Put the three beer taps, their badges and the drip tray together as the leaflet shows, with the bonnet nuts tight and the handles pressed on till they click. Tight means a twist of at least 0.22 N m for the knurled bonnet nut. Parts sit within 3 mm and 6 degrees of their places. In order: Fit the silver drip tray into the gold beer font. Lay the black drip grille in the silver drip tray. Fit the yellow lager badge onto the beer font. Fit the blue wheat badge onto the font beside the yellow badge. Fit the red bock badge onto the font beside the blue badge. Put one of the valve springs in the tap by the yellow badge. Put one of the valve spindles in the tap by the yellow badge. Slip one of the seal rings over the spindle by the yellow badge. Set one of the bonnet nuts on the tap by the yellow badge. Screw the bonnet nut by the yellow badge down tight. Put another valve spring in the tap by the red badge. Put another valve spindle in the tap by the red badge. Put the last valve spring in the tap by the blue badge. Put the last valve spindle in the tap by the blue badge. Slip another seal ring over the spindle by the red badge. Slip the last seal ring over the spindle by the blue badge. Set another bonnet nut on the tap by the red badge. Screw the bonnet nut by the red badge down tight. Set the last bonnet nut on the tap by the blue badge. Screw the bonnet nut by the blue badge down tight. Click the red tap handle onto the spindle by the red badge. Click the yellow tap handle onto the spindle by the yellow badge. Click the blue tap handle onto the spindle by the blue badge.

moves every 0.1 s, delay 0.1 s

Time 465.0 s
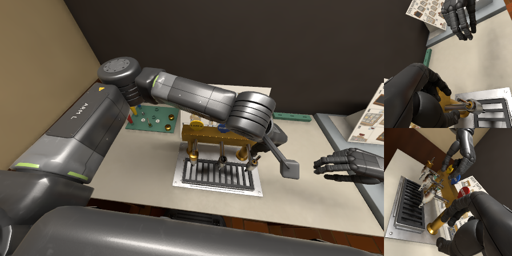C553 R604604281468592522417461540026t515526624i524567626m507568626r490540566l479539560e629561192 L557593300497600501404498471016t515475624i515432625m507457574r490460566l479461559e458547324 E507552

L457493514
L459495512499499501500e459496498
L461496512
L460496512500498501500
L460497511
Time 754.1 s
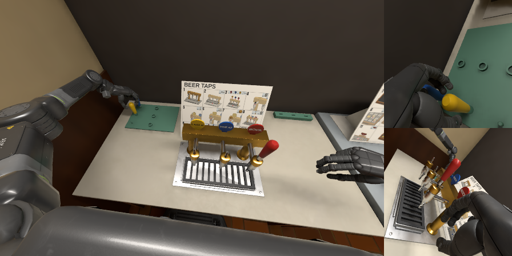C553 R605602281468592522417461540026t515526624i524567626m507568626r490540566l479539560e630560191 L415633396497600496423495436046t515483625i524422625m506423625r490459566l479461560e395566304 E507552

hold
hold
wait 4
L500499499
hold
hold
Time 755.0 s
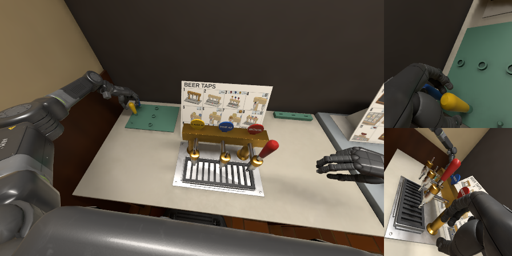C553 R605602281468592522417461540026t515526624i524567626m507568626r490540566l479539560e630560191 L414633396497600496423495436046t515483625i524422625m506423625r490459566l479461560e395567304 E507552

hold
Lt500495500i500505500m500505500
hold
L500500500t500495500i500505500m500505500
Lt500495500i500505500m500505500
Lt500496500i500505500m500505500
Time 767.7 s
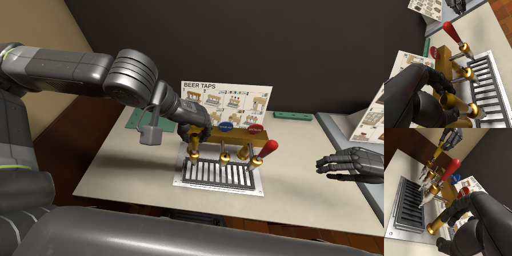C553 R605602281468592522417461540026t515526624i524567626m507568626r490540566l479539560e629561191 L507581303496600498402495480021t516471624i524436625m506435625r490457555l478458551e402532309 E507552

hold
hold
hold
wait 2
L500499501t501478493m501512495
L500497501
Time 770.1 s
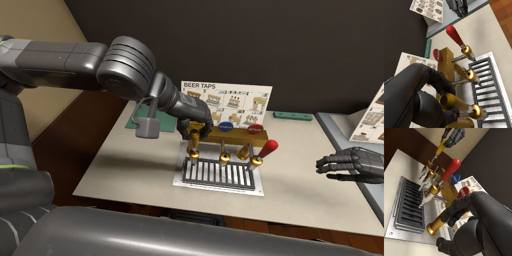C553 R605602281468592522417461540026t515526624i524567626m507568626r490540566l479539560e629561191 L507578303495600498402495480021t515472624i523436625m507436625r490457555l478458551e402531309 E507552

L499502501
L499503500
L499504500
L499504500
L499504501
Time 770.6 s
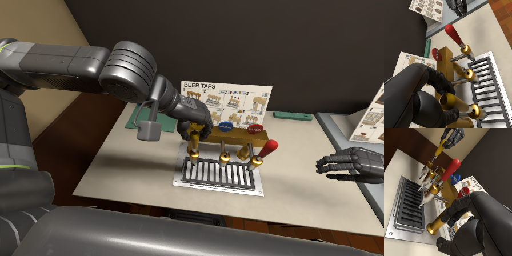C553 R605602281468592522417461540026t515526624i524567626m507568626r490540566l479539560e629561191 L507579303495600498402495480021t515472624i524436625m507436625r490457555l478458551e402532309 E507552

L499504501
L499504501
L499504500
L499505501
L499505501
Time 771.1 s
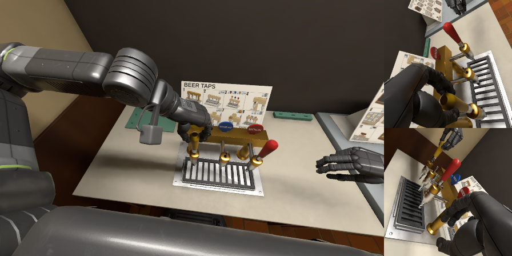C553 R605602281468592522417461540026t515526624i524567626m507568626r490540566l479539560e629561191 L507582303495600498402495480021t515472624i524436625m507436625r490457555l478458551e402533309 E507552

L499505501
L499505500
L499506500
L499500501500500500500
hold
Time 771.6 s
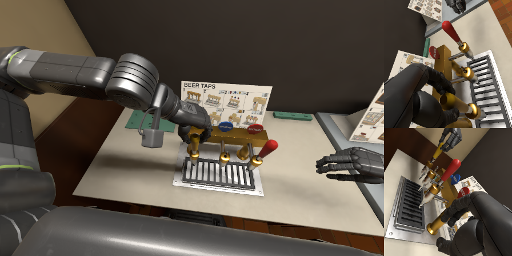C553 R605602281468592522417461540026t515526624i524567626m507568626r490540566l479539560e630561191 L507583303496600499402496480021t515472624i524436625m507436625r490457555l478458551e402534310 E507552

hold
L499500501
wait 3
L499499501
L499498500
L499497501
L499497501
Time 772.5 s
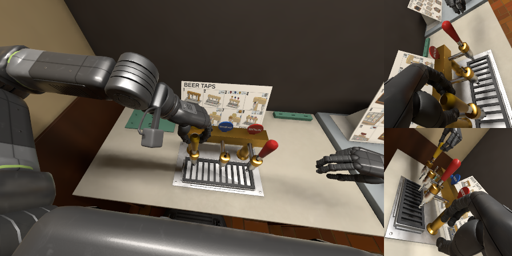C553 R605602281468592522417461540026t515526624i524567626m507568626r490540566l479539560e629561191 L507583303495600499402495480021t515472624i524436625m507435625r490457555l478458551e402534309 E507552

L499497501
hold
L499498501
L499498501
hold
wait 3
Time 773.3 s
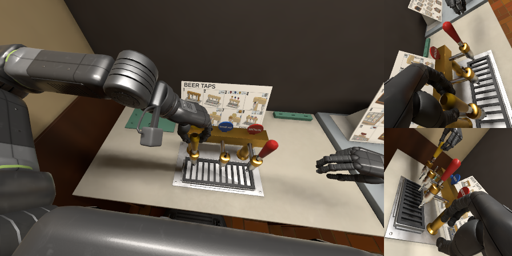C553 R605602281468592522417461540026t515526624i524567626m507568626r490540566l479539560e629561191 L507582303495600499402495480021t515472624i524436625m507435625r490457555l478458551e402533309 E507552

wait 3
L499499500
L499500500t503478493m499513494
L499502501
L499502501
L499502501
hold
hold
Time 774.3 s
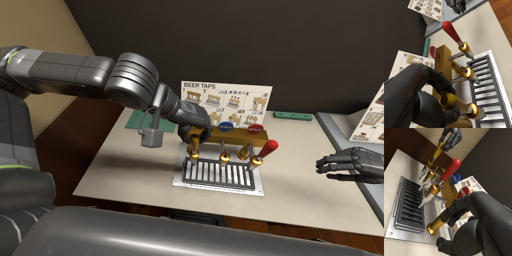C553 R605602281468592522417461540026t515526624i524567626m507568626r490540566l479539560e630561191 L507583303496600499402495480021t516472625i524436625m507436624r490457555l478458551e402534309 E507552

hold
Lt500488497i499505499m499506498
Lt500499500i500501500m500501500
Lt500501500i500499500m500499500
Lt500501500i500498500m501498500
Lt500502500i500498500m500498500
L499500501t500502500i500497500m500497500
Lt500508500i500492500m500491500r500501504l500501503
Lt499511499i500488500m500488500
Lr500502507l501502506
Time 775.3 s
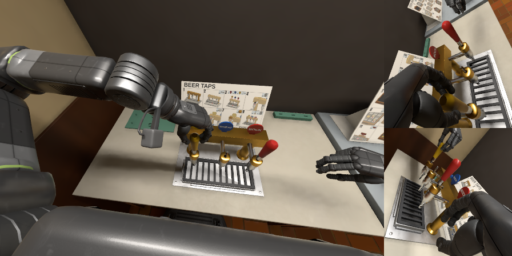C553 R605602281468592522417461540026t515526624i524567626m507568626r490540566l479539560e629560191 L507583303496600499402495480032t516477625i524431625m507430625r490458556l478458551e402534309 E507552

Lt499505500r500501504l500501503
Ll500500503
Lr500500502l500500502
L499498501
L499495500r500500502
L499490500r500500502l501500501
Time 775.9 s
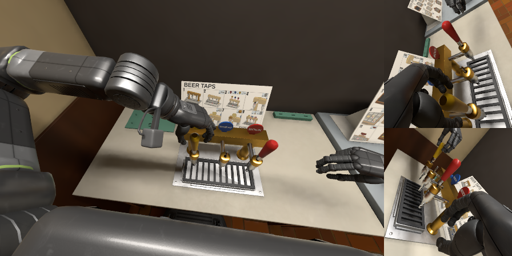C553 R605602281468592522417461540026t515526624i524567626m507568626r490540566l479539560e629560191 L507583303496600499402495480050t515486625i524421625m507421625r490459564l478460558e402534309 E507552

L499486501
L498483501499500500500
L498483501l500501501
L498484502500499500500
L498485502500499501500
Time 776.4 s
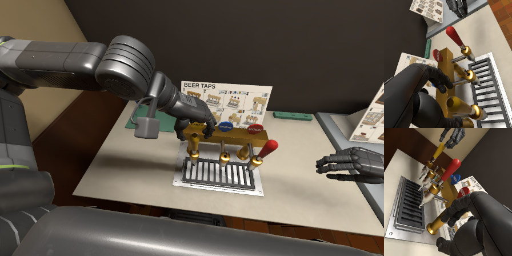C553 R605602281468592522417461540026t515526624i524567626m507568626r490540566l479539560e629561191 L507576303496600498402495480050t515486625i524421625m507421625r490459566l479460559e402531309 E507552

L499488502
L499491502
L499495502
hold
L499499501
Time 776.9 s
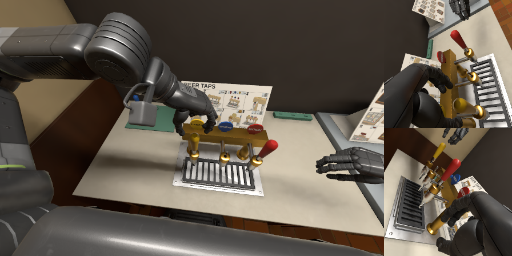C553 R605602281468592522417461540026t515526624i524567626m507568626r490540566l479539560e629561191 L507571304495600498402494479050t515486625i524421625m507421625r490459566l479461560e402528308 E507552

L499499501
hold
L498499502500499500500
L495500507500498500500
L490500514500497499500
L484500521500495499500
L480500525500493500500e483505489
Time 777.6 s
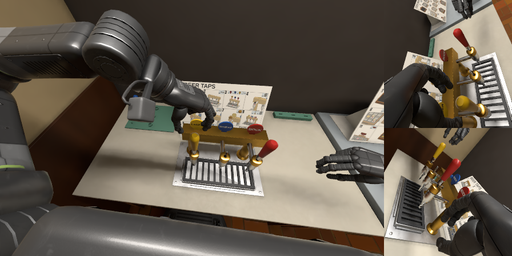C553 R604602281468592522417461540026t515526624i524567626m507568626r490540566l479539560e629561191 L505571306495600498403495477050t515486625i524421625m507421625r490459566l479461560e400529307 E507552

L477501530500492500500
L476501533500492500500
L474502534499491500500
L474502533500490500500
L475504533500490500500
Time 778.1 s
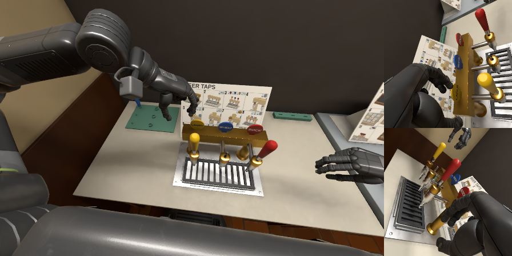C553 R605602281468592522417461540026t515526624i524567626m507568626r490540566l479539560e630561191 L495572321496600497407495464050t515486625i524421625m507421625r490459566l479461560e392534301 E507552

L475507534500490500500
L474510533500490501500
L474512532500490501500
L475515532501490500500e491507491
L476517531501490500500
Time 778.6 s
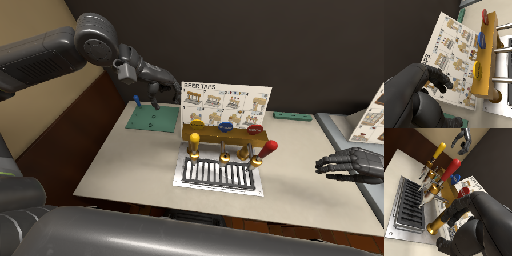C553 R605602281468592522417461540026t515526624i524567626m507568626r490540566l479539560e630561191 L482576337496600496414494449050t515486625i524421625m507421625r490459566l479461560e386539297 E507552

L476518531500490500500
L476518530500490500500
L474518531500490500500
L474517531501490500500
L474516531500489500500
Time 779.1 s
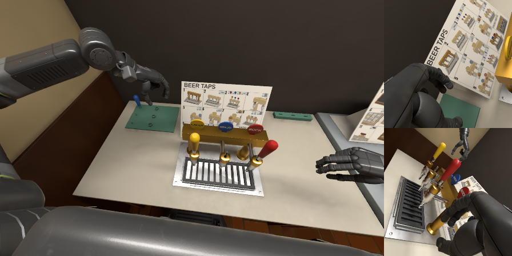C553 R605602281468592522417461540026t515526624i524567626m507568626r490540566l479539560e630561191 L470584353497600495424494435050t515486625i524421625m507421625r490459566l479461560e383543294 E507552

L474516529500489500500
L475515530500489500500
L475516531501489500500e501502502
L476516531501488500500
L475517529501488500500
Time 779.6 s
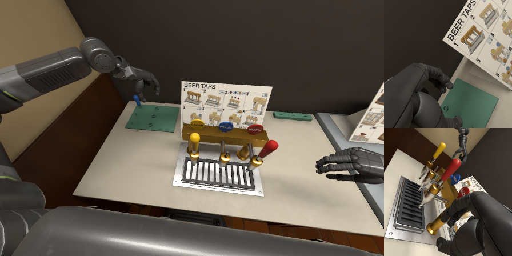C553 R605602281468592522417461540026t515526624i524567626m507568626r490540566l479539560e630561191 L457592368498600495437494422050t515486625i524421625m507421625r490459566l479461560e382546293 E507552

L475517529500488500500
L474518528500488500500
L474518529500488501500
L474518529500488501500
L474517529501488500500
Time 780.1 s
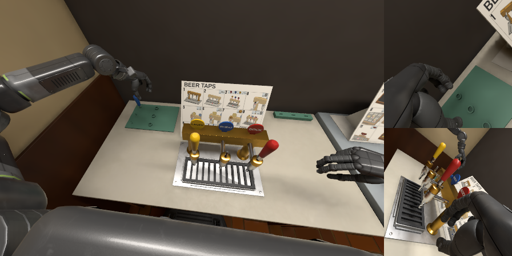C553 R605601281468592522417461540026t515526624i524567626m507568626r490540566l479539560e630561191 L444601382499600494455494411050t515486625i524421625m507421625r490459566l479461560e384548295 E507552

L474516529501488500500
L473515529501489500500
L472514530500488500500e512502513
L472513531500488500500
L472512532501488501500
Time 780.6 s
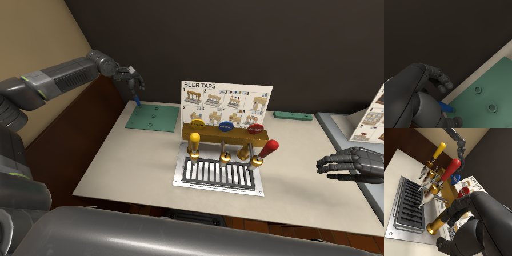C553 R605601281468592522417461540026t515526624i524567626m507568626r490540566l479539560e630560191 L430609396500600494473494404050t515486625i524421625m507421625r490459566l479461560e388551300 E507552

L473515530501489501500
L474517527501489500500
L478519521500490500500
L483519516500491500500
L489518511500494501500
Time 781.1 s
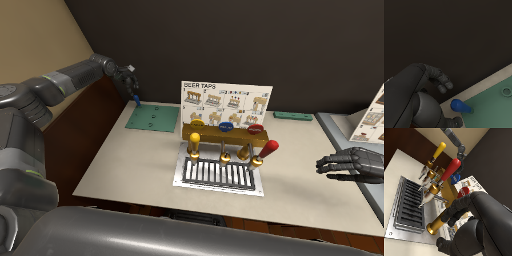C553 R605602281468592522417461540026t515526624i524567626m507568626r490540566l479539560e630560191 L417617410501600494492494400050t515486625i524421625m507421625r490459566l479461560e397555307 E507552

L492515507501496501500
L496508503501498500500
hold
hold
hold
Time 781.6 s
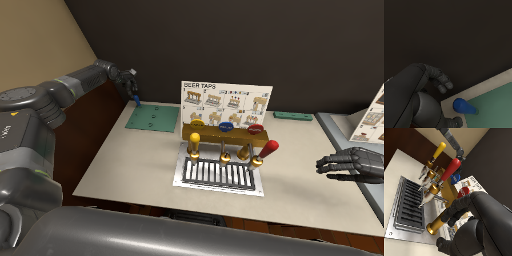C553 R605602281468592522417461540026t515526624i524567626m507568626r490540566l479539560e630560191 L413623413501600495499495400050t515486625i524421625m507421625r490459566l479461560e400558310 E507552

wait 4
L500501500t500498500i500501500
L500503500t500493499i499503500m500503500r500500499l500500499
L501507500t500498500i500501500m499500500r500500501l501500500
L500509500t500495500i500503500m500503500r500500499l500500499
L500511500t500502500i501500500m500501500r500500501l500500501
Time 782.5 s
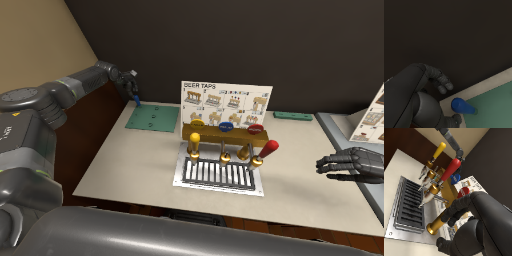C553 R605602281468592522417461540026t515526624i524567626m507568626r490540566l479539560e630560191 L413625413501600495499495400045t515482624i524423625m506422625r490460566l479461559e401559310 E507552

L499511500i500499500
L500512500i500499500
L499511500
L499510500l500500499
L499509500
